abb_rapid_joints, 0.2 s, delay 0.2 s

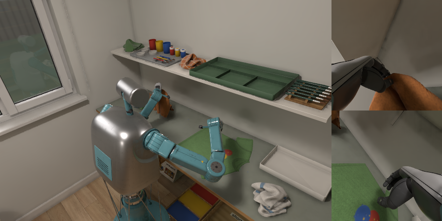R joints 50 65 -29 120 59 -65 24, 544 -294 953, 20 7 -98, 93 31 21, 33, tips 15 23 124, 21 70 125, 4 71 125. L joints 50 9 -22 116 -48 -97 36, 598 308 1056, 49 51 -71, -48 -52 -71, 0, tips 19 -43 122, 22 -59 126, 4 -57 125. Torso joints 227. Base. Camera -460 -955 1875, 56 64 -52, 71 -69 -9
T_ROB_R: MoveAbsJ [50.0,64.8,-28.5,119.7,59.5,-65.0,24.2], vmax, fine, tool0;
T_ROB_R: g_MoveTo 32.5;
T_ROB_R: Set_thumb [15.0,23.0,124.1];
T_ROB_R: Set_index [21.0,70.4,125.4];
T_ROB_R: Set_middle [4.0,70.6,125.3];
T_ROB_L: MoveAbsJ [50.1,9.3,-22.1,115.6,-48.5,-96.7,36.5], vmax, fine, tool0;
T_ROB_L: g_MoveTo 0.0;
T_ROB_L: Set_thumb [19.1,-43.0,121.9];
T_ROB_L: Set_index [21.9,-59.0,125.8];
T_ROB_L: Set_middle [3.7,-57.1,125.5];
Set_torso [227.2];
Set_base [0.0,0.0,0.0];

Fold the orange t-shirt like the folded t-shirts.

T_ROB_R: MoveAbsJ [50.1,64.8,-28.5,119.7,59.5,-65.1,24.2], vmax, fine, tool0;
T_ROB_R: Set_thumb [15.2,22.9,124.1];
T_ROB_R: Set_index [21.0,70.3,126.0];
T_ROB_R: Set_middle [4.0,71.1,125.3];
T_ROB_L: MoveAbsJ [49.2,15.0,-19.1,122.0,-31.6,-90.6,32.9], vmax, fine, tool0;
T_ROB_L: Set_thumb [21.0,-75.3,102.7];
T_ROB_L: Set_index [18.7,-29.9,110.7];
T_ROB_L: Set_middle [4.7,-43.1,118.2];
